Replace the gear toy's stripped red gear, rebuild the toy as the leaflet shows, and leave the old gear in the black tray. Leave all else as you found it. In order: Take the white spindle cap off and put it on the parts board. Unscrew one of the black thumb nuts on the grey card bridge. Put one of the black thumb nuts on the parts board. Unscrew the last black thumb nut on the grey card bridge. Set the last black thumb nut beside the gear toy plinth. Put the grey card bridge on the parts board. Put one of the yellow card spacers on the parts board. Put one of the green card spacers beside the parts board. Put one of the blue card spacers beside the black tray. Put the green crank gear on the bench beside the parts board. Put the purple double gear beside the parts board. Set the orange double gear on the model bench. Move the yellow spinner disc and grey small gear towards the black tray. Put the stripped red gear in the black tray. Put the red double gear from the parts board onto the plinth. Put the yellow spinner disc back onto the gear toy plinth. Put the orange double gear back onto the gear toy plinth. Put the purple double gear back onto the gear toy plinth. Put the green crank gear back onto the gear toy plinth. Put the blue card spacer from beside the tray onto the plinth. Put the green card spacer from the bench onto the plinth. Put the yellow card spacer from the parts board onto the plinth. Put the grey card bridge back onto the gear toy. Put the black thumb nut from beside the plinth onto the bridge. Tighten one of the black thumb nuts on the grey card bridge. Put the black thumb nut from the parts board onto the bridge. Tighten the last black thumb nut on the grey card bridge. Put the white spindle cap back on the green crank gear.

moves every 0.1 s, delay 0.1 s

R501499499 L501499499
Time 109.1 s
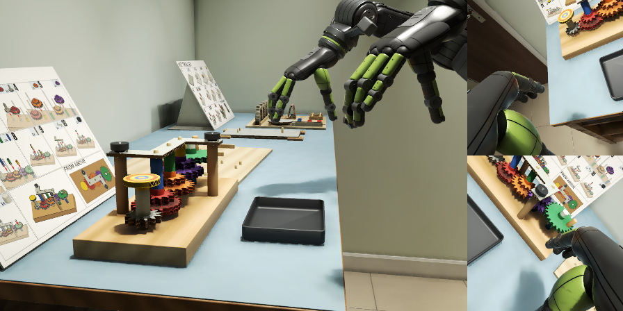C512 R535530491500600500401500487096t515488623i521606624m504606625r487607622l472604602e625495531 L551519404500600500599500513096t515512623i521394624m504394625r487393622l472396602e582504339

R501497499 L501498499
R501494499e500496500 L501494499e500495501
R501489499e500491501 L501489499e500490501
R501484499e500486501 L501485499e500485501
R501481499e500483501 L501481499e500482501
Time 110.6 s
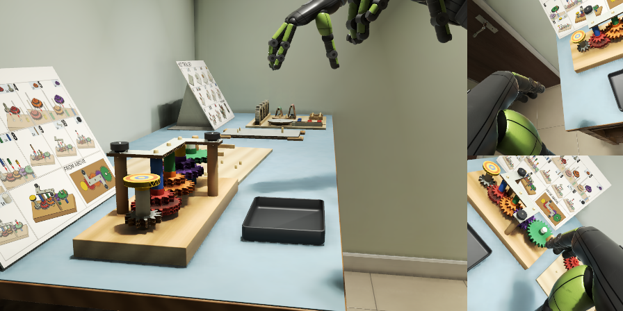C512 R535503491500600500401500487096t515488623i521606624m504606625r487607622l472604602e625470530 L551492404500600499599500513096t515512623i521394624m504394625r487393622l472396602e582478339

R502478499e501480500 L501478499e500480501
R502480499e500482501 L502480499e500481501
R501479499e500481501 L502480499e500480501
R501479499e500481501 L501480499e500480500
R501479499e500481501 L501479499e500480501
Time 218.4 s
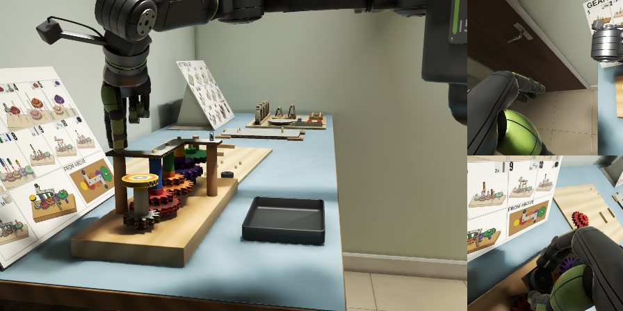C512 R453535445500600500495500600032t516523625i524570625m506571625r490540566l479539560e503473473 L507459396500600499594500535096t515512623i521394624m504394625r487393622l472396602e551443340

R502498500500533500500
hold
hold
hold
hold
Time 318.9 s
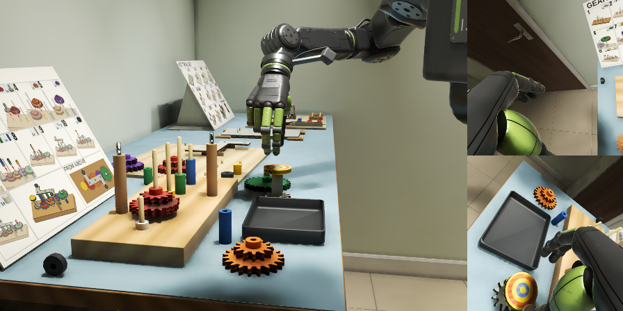C512 R520541481499600500473500404066t515506624i524588625m506587625r490540566l479539558e587492547 L508458396500600499594500535096t515512623i521394624m504394625r487393622l472396602e551443339

R463475473500485500500e428454498
R462479469500487500500
R463482467500487500500
R463484467500487500500
R463487469500488500500
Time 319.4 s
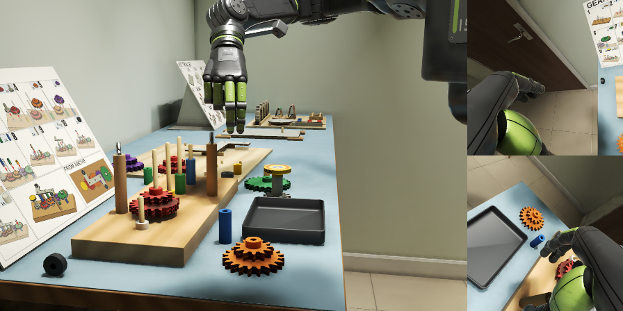C512 R499530466500600500500500400066t515506624i524588625m506587625r490540566l479539560e550471544 L507459396500600499594500535096t515512623i521394624m504394625r487393622l472396602e551443339

R463489469500488501500
R462491466499487501500
R462494463499486501500
R463498464500485501500
R467502469500484501500e463501447
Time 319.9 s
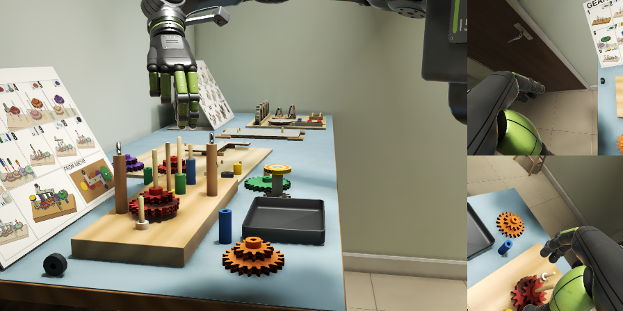C512 R475526446500600500529500404066t515506624i524588625m506587625r490540566l479539560e518460517 L507459396500600499594500535096t515512623i521394624m504394625r487393622l472396602e551443339

R479508479500485500500e475504458
R490512490500487501500
R497508497500493501500
hold
hold
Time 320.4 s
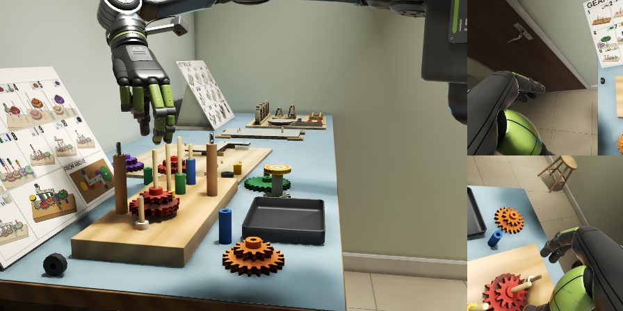C512 R468530440500600500546499411066t515506624i524588625m506587625r490540566l479539560e510462504 L507459396500600499594500535096t515512623i521394624m504394625r487393622l472396602e551443339

hold
R501509502t500506500i500494500m500494500
R501521504t500512500i500488500m500488500
R502527504t500512500i500488500m500488500
R502527501t500511500i500488500m500488500
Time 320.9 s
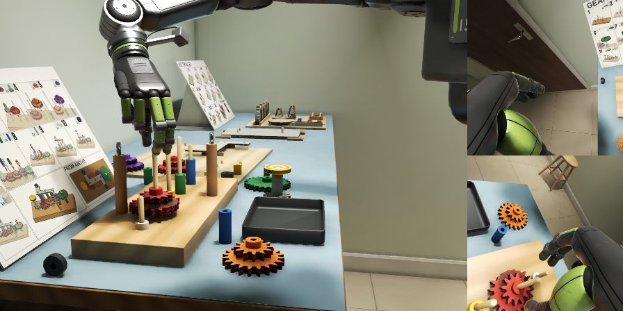C512 R468538441500600500545500411045t515516624i524577626m506577625r490540566l479539560e510466504 L507459396500600499594500535096t515512623i521394624m504394625r487393622l472396602e551443339

R502527499t500508500i500495500m500495500e495513492
R502527499t500502500i500495500m500496500e497515492
R501524499t500503500m500498500e498518494
R501519499i500497500m500498500e499515495
R502510500i500499500e499510497
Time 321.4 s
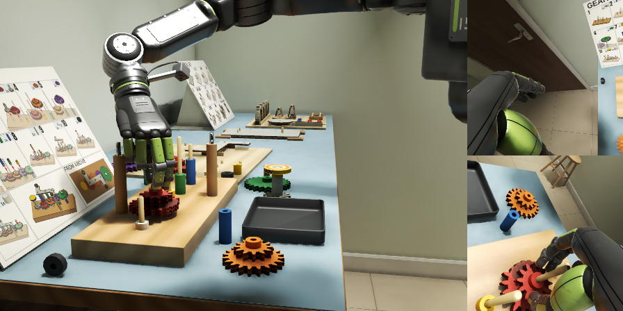C512 R468551441500600500546500411031t515523624i524569626m506569625r490540566l479539560e509473502 L507459396500600499594500535096t515512623i521394624m504394625r487393622l472396602e551443339

hold
R502500500
hold
Rt500506500i500495500m500495500
Rt500501500m500490500
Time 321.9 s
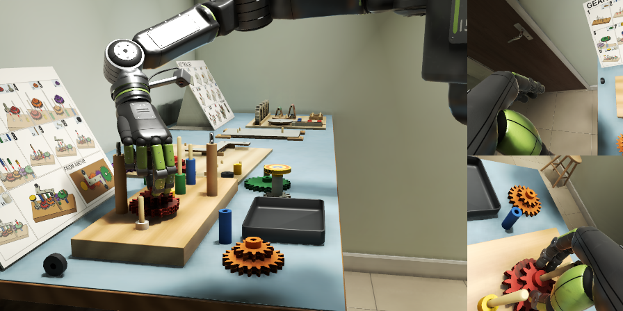C512 R468552441500600499546499411029t515524625i524568626m506568625r490540566l479539560e509475502 L508458396500600499594500535096t515512623i521394624m504394625r487393622l472396602e551443339

R502499500i500494500m500495501
Rt500500499i500493499m500501500
Rt500506499i500498499m500498499
Rt501512498i499497499m500495498r500500498l500500499
R501498500t501517496i499494498m499492497r500500497l500500497
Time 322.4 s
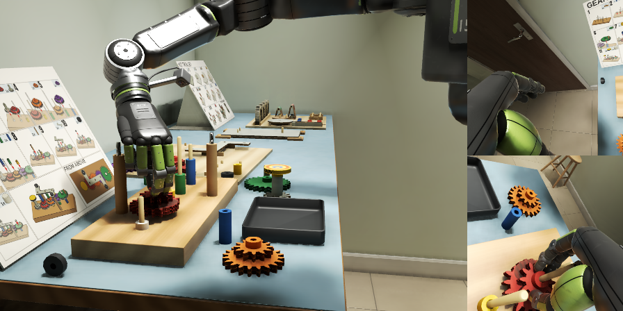C512 R468552441500600500546500411019t515529624i524562625m506563625r490540566l479539559e509475502 L508459396500600499594500535096t515512623i521394624m504394625r487393622l472396602e551443339

R501493500t501515496i499493498m499491497r500500497
R501485499t501511497r500500497l501500497
R502477500t500507498i499495499m500493498r500500497
R502472501r500500497l501501498
R502470501t500508498r500500497l500500498
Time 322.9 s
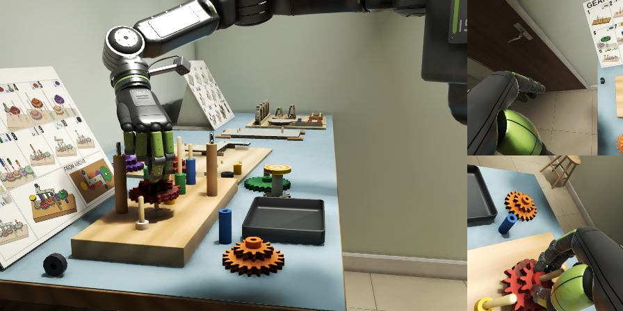C512 R468544441500600500546500411015t515532624i524561625m506562626r490540561l479540555e510471504 L508459396500600499594500535096t515512623i521394624m504394625r487393622l472396602e551443339

R501469500t500510497i499494498m500492497l500500498e501484501
R501469499t501511496m500491496r500501497l500500498
R500470499t501513496i499493498l500501498
R500471500t500511497i499495498m500492497
R503471500500501500500t500508498i499496499m500494498r499501499l500501499
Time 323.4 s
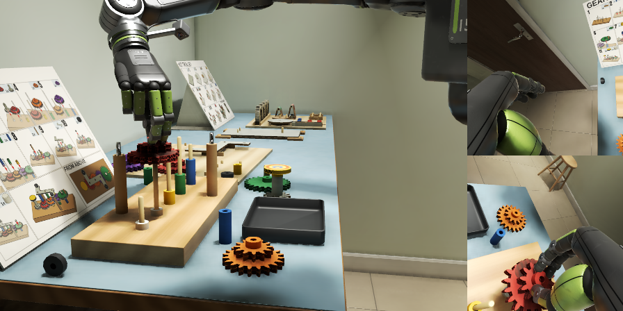C512 R468530441500600500545500411014t516532623i524561625m506561625r490541557l479541552e511465506 L508458396500600499594500535096t515512623i521394624m504394625r487393622l472396602e551443339

R514476502500507500500l500501499
R526483503500512500500r500501499
R539496505500513500500r500502499e522494534
R548507506500513500500t500510497m500494497e525497534
R550514506500511500500
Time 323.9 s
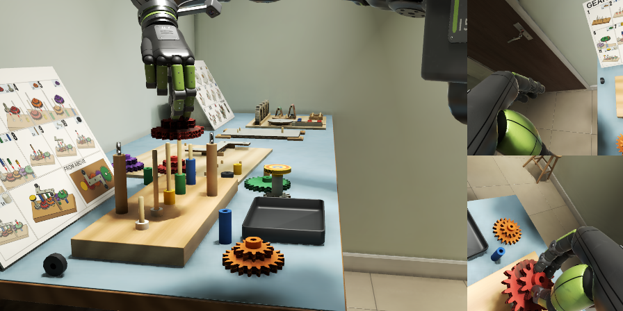C512 R483523443499600500527500404015t516531624i523560625m506561625r490543556l478542551e521460521 L508458396500600499594500535096t515512623i521394624m504394625r487393622l472396602e551443339

R549518506500510500500t500511497i499495498m500493497
R546521505500509500500t500513496i499494498m500492497
R545524505500509499500t500514496
R544527505500509499500
R543528505500510500500
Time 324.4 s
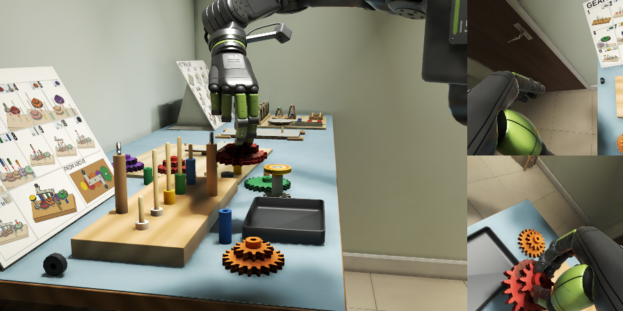C512 R506535446500600500511500401014t515531624i523560625m507561625r490543556l478542551e532465533 L508458396500600499594500535096t515512623i521394624m504394625r487393622l472396602e552443339

R538529503500511500500
R531529502500511500500t500512496i499495498
R519526500500509500500t500510497i499496499m499493497
R509520499500506500500t500512496i499495498m499492496
R504511498500503500500t500510497i500496499m500493497
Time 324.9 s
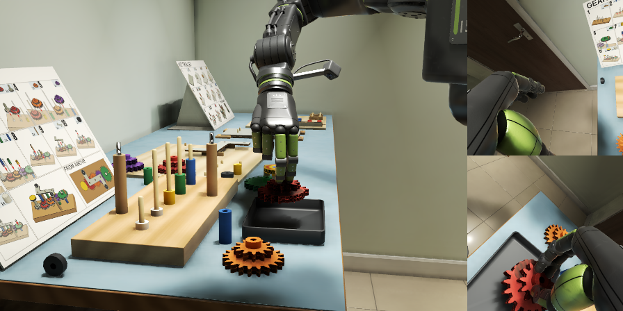C512 R521550447500600500492500400014t515531624i523560625m506561625r490543556l478542551e539471538 L508458396500600499594500535096t515512623i521394624m504394625r487393622l472396602e551443339

Rt500509498i500497499m500494498
hold
hold
R503505501m500494497e503506502 Le499500501
R504511502e503510501
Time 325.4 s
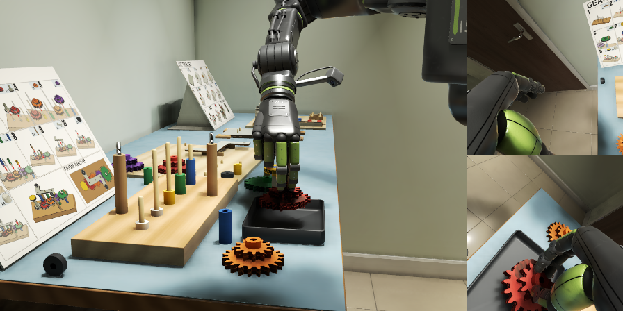C512 R522552447500600500491500400015t515531624i524560625m506561625r490543556l478542551e538471537 L508458396500600499594500535096t515512623i521394624m504394625r487393622l472396602e551443339

R504514502e498506498
R502513499
R501512499
R502511499
R501506499
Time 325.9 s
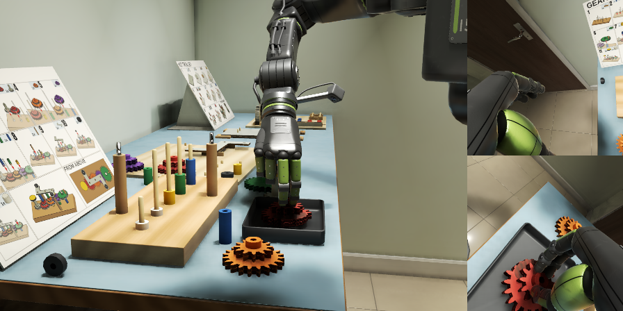C512 R522560448500600500491500400015t515531624i524560625m506561625r490543556l478542551e537474536 L507459396500600499594500535096t515512623i521394624m504394625r487393622l472396602e551444339

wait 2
Rt500507498i499498499m500495498
Rt500502500i500499500m500498500
Rt500499500i500501500m500501500
Rt500497500i500503500m500503500
R502499499t500495500i500505500m500505500
Rt500495500i500507500m500507500r500498504l500498504
Rt500497500m500504500r500499504l500499503
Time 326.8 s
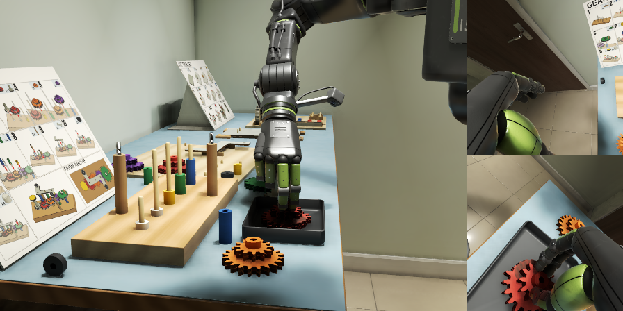C512 R522561448500600500491500400022t515528624i524564625m506565625r490543556l478542551e536475536 L508459396500600499594500535096t515512623i521394624m504394625r487393622l472396602e551444339

Rr500498507l501498506
hold
Rr500499505l501499504
R501497499r500500502l500500502
R502489498r500500502
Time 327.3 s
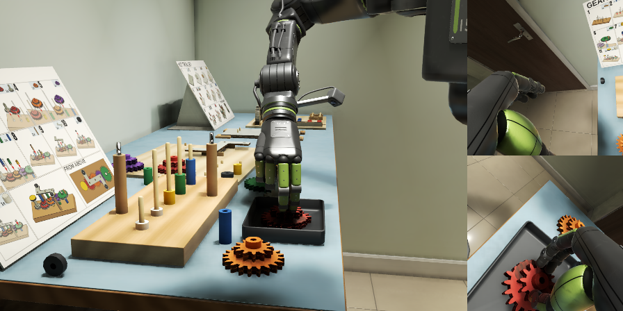C512 R523561448500600500491500400029t515525624i524569625m506569625r490540564l479539558e536475536 L508459396500600499594500535096t515512623i521394624m504394625r487393622l472396602e551444339

R502479499l500500501
R499468504500502500500
R494461510500503500500
R486464522500505500500
R480471534500508500500
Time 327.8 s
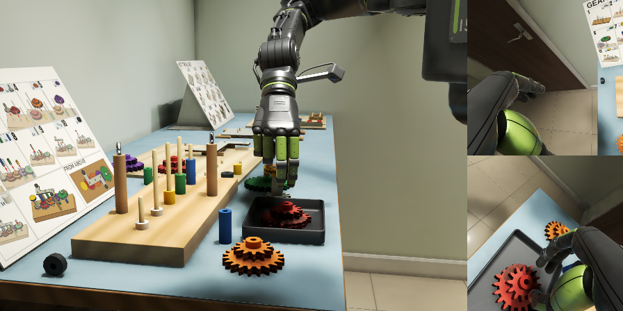C512 R520546451500600500487500401029t515525624i524569625m506569625r490540566l479539560e548472543 L508458396500600499594500535096t515512623i521394624m504394625r487393622l472396602e551443339

R475480541500509500500
R472487543500509500500
R471492545500510500500e527503508
R472494546501510500500e523506506
R474497547501510500500
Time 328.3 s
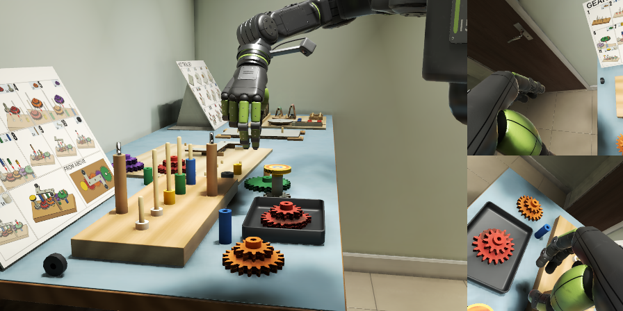C512 R507538472499600499472499404029t515525624i524569625m506569625r490540566l479539560e563472548 L508459396500600499594500535096t515512623i521394624m504394625r487393622l472396602e551444339

R474500547501510500500
R473501547501510500500
R472502545500511500500
R471504543500511500500
R470507543501510500500
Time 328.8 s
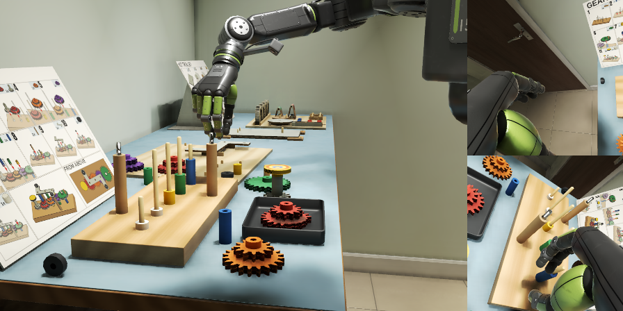C512 R492539498500600499454499411029t515525624i524569625m506569625r490540566l479539560e568473549 L508458396500600499594500535096t515512623i521394624m504394625r487393622l472396602e551444339

R471508543501510500500
R473508543501510501500
R474508543501510501500
R474509543501510501500
R474512541501509500500
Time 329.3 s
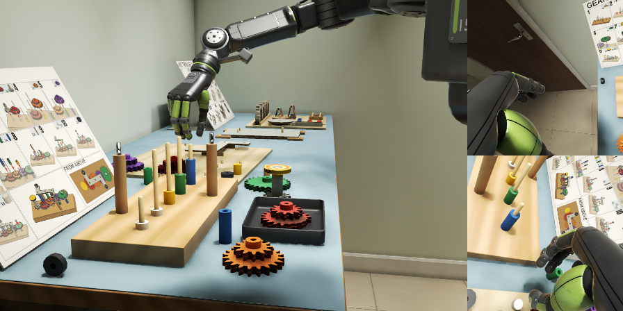C512 R475544523500600499437500422029t515525624i524569625m506569625r490540566l479539560e560472547 L507459396500600499594500535096t515512623i521394624m504394625r487393622l472396602e551444339

R476514537500508500500
R483516526501506501500
R491515514501504501500
R498509505
hold
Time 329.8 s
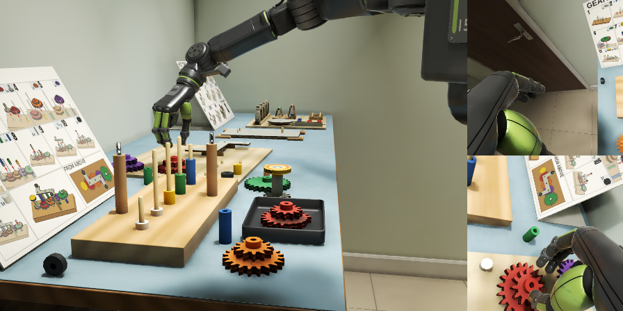C512 R464552540500600499428500431029t515525624i524569625m506569625r490540566l479539560e545472542 L507459396500600499594500535096t515512623i521394624m504394625r487393622l472396602e551444339

hold
hold
hold
hold
hold
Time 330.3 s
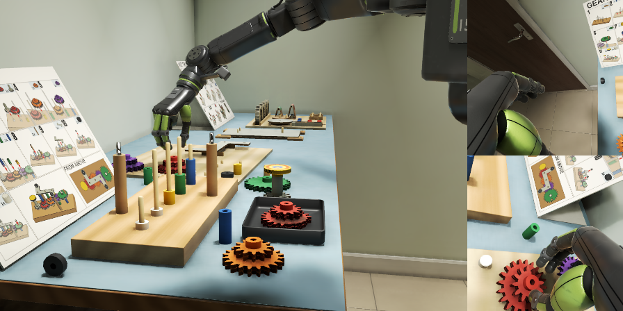C512 R464553540500600500428500431029t515525624i524569625m506569625r490540566l479539560e545472541 L508458396500600499594500535096t515512623i521394624m504394625r487393622l472396602e551444339

R502498498
hold
hold
hold
R500506499
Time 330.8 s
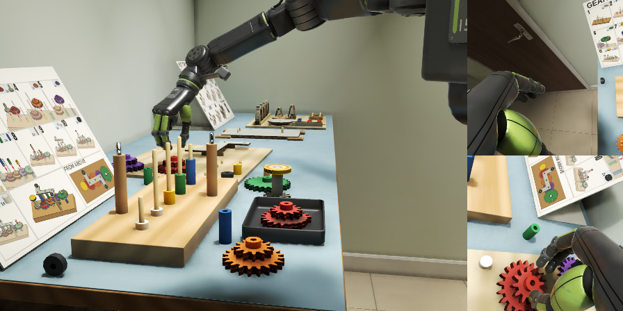C512 R464553540500600500428500431029t515525624i524569625m506569625r490540566l479539560e545472541 L508458396500600499594500535096t515512623i521394624m504394625r487393622l472396602e551444339

R498515499
R499517499e489511492
R501513499
R502507499
hold
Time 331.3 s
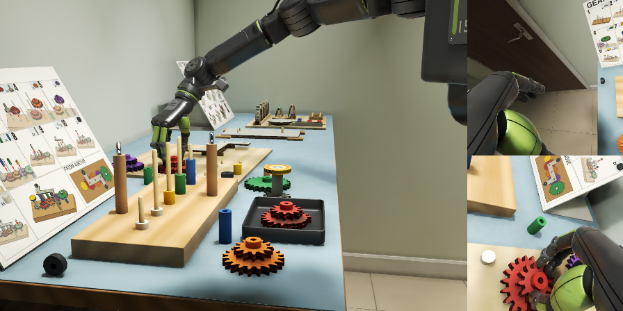C512 R463560540500600500428500431029t515524624i524569625m506568625r490540566l479539560e541476539 L507459396500600499594500535096t515512623i521394624m504394625r487393622l472396602e551444339

hold
Rm500501500
hold
R501500499t500501500
R501499499
Rt500507499i499498500m500497499r500500499l500500499
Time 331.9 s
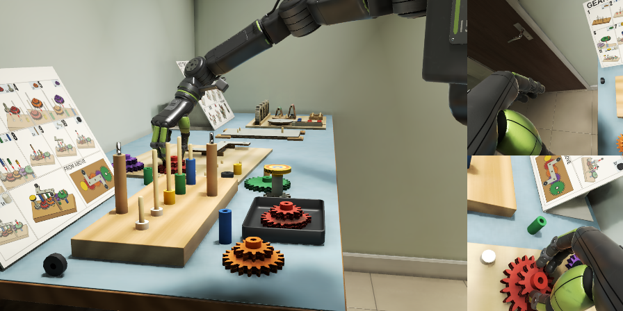C512 R463560540500600500428500431030t515524624i524569625m506569625r490540566l479539560e541476539 L508458396500600499594500535096t515512623i521394624m504394625r487393622l472396602e551444339

Rt501514497i499495499m500494498r500500497l501500497
Rt501516496i499493499m500493498
Rt500509498i500495499m500497499r500500497l501501497
Rm500497500r500500497l501500497
Rt501509497i500496499m500495499r500500497l500500498
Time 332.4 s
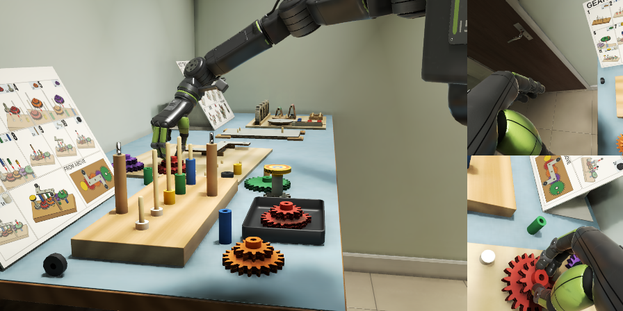C512 R463560540500600500428500431016t515533623i523565624m506564624r490540562l479539555e541476539 L507459396500600499594500535096t515512623i521394624m504394625r487393622l472396602e551444339

Rt501510497r500500497l500500498
Rt501512497i499494499m499494498r500501497l500500498
Rl500501498
Ri499493498m500494498r500501498l500501498
R501497500t501512496m500494498
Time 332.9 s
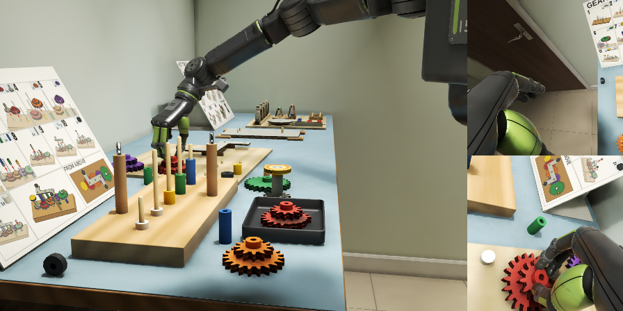C512 R463560540500600500428500431015t515534623i523564625m506562624r490541558l479540553e541476539 L508458396500600499594500535096t515512623i521394624m504394625r487393622l472396602e551444339

R501491500i499492498m500493498r499501498l500501499
R501482499500499500500
R501470494500493500500
R501462487500487500500t501513496i499493498r500502499l500501500
R503459477500484500500
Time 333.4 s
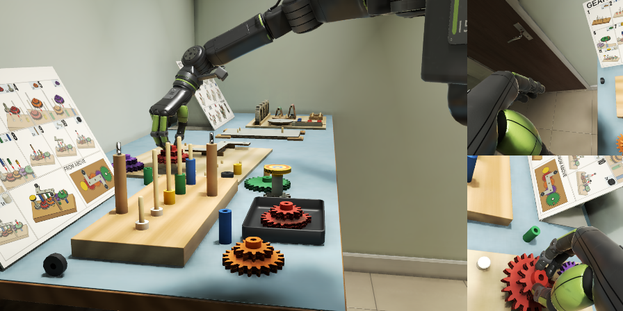C512 R463551539500600500433500426014t515533623i523564625m506562624r490542556l478541551e543474540 L508458396500600499594500535096t515512623i521394624m504394625r487393622l472396602e551444339

R504461466500482500500
R505465459500483500500
R505470455500485500500
R505475451500486500500
R505479449500486499500
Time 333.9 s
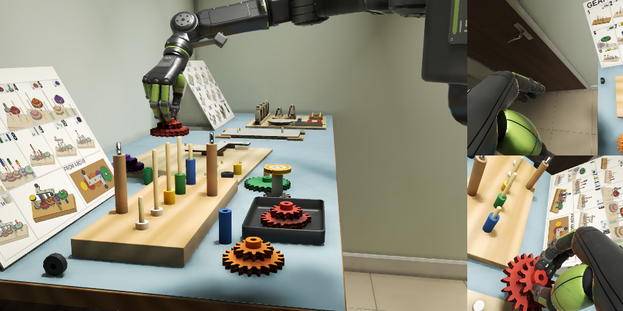C512 R464532515499600500461500408014t515534623i523564625m506562624r490543556l478542551e545470541 L508458396500600499594500535096t515512623i521394624m504394625r487393622l472396602e551444339

R504482449499486499500
R503484450499487500500
R504485449500487500500
R505486448500487500500
R505488448499487500500
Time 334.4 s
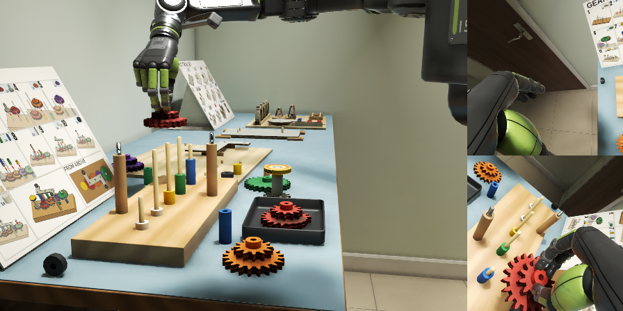C512 R466524490500600500483500401014t515534623i523564625m506562624r490543556l478542551e538469538 L507459396500600499594500535096t515512623i521394624m504394625r487393622l472396602e551444339

R505490448499487500500
R506493448500486500500
R507495447500486500500
R506496447500485500500e474495472
R504497447500483500500
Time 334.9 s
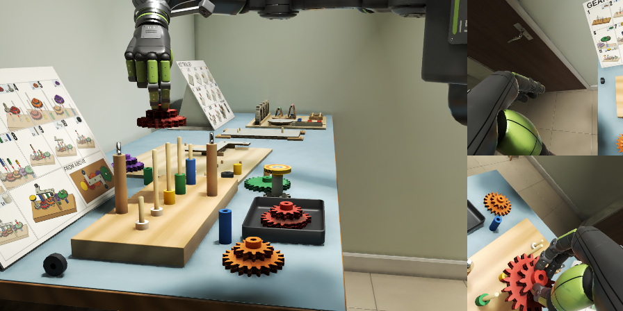C512 R468521459500600500513500401014t515534623i523564625m506562624r490543556l478542551e523468524 L508458396500600499594500535096t515512623i521394624m504394625r487393622l472396602e551444339

R503500449499481500500
R503504455499480500500
R502509470500482501500
R502512485500486501500
R502508495499492500500
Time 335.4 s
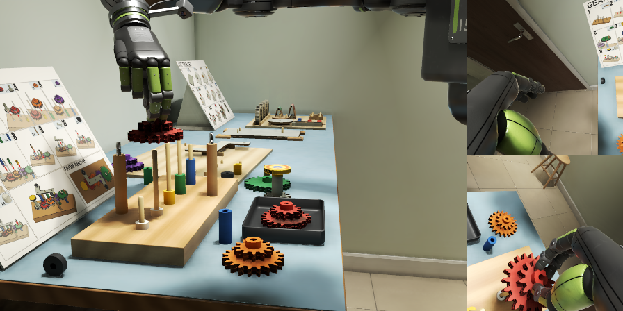C512 R468524439500600500543500410014t515534623i523564625m506562624r490543556l478542551e512469509 L507459396500600499594500535096t515512623i521394624m504394625r487393622l472396602e551443339

hold
R502499500
hold
hold
hold
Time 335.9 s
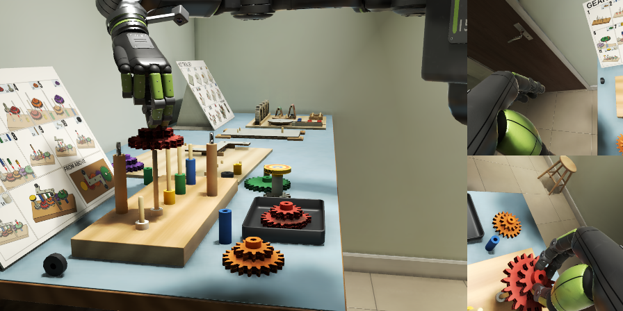C512 R469525439500600499547499412014t515534623i523564625m506562624r490543556l478542551e511470506 L508458396500600499594500535096t515512623i521394624m504394625r487393622l472396602e551443339

R501499500
hold
R501499500501500500500
hold
hold
hold
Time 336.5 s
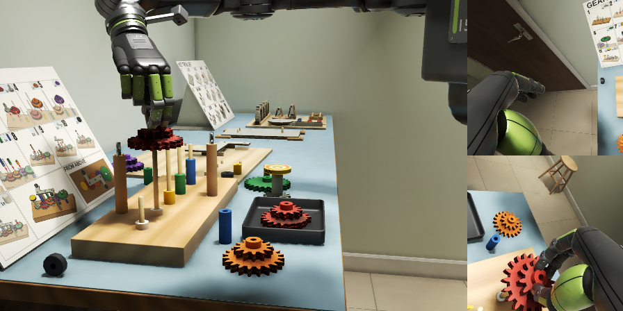C512 R468526439500600500547500412014t515534623i523564625m506562624r490543556l478542551e511470506 L508459396500600499594500535096t515512623i521394624m504394625r487393622l472396602e551443339

R501499502
R500499504
R499500505
R500500504
hold
hold
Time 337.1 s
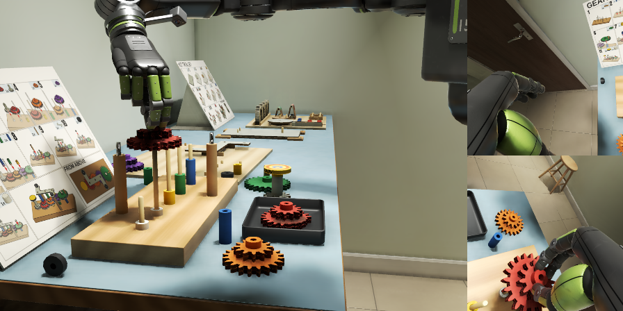C512 R468526441500600500547500412014t515534623i523564625m506562624r490543556l478542551e511471506 L507458396500600499594500535096t515512623i521394624m504394625r487393622l472396602e551443339

hold
R501499499
R501499498
R501501498
R501502498
R502503499
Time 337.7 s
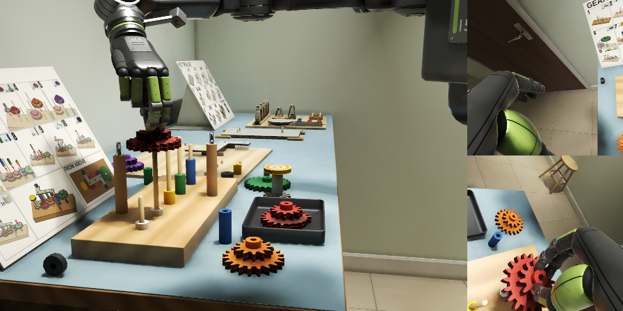C512 R467527440500600500547500412014t515534623i523564625m506562624r490543556l478542551e511471506 L507459396500600499594500535096t515512623i521394624m504394625r487393622l472396602e551443339

R502502500
R502503501
R501503501
R501504500
R501503499500500501500
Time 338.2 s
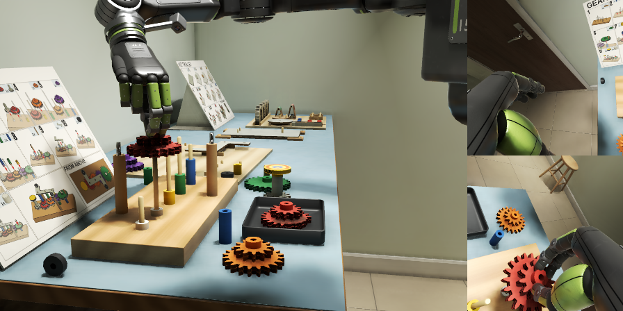C512 R467529441500600500547499412014t515534623i523564625m506562624r490543556l478542551e511472506 L508458396500600499594500535096t515512623i521394624m504394625r487393622l472396602e551443339

R501502500e498497498
Re499497498
hold
hold
hold
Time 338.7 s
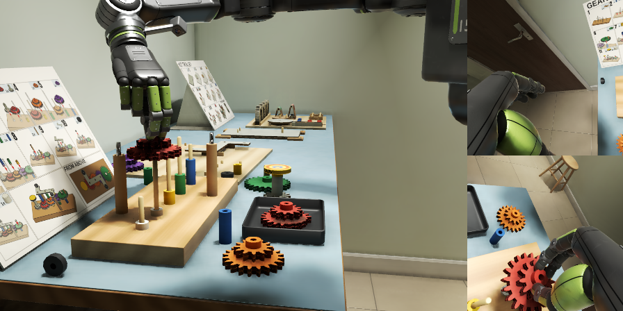C512 R467530441500600500547500412014t515534623i523564625m506562624r490543556l478542551e511471506 L508458396500600499594500535096t515512623i521394624m504394625r487393622l472396602e551443339

hold
R501507500
R501516500
R501521500
R501522500
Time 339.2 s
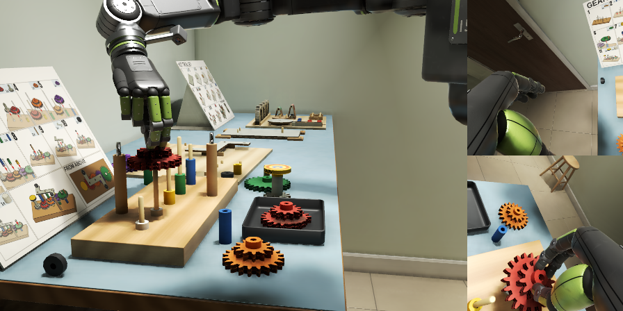C512 R467536441500600500547500412014t516534623i524564625m506562624r490543556l478542551e511474505 L508458396500600499594500535096t515512623i521394624m504394625r487393622l472396602e551443339

R500522501
R500521500
R500521499
R500521499
R500518499e498506493
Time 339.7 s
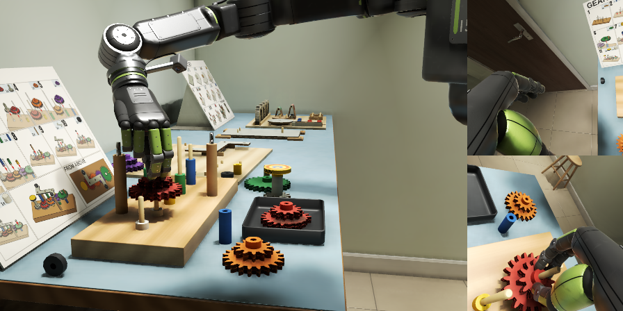C512 R467547441500600500547500412014t516534623i524564625m506562624r490543556l478542551e510479504 L508458396500600499594500535096t515512623i521394624m504394625r487393622l472396602e551443339

R500513499
R501507499
hold
hold
R501499500
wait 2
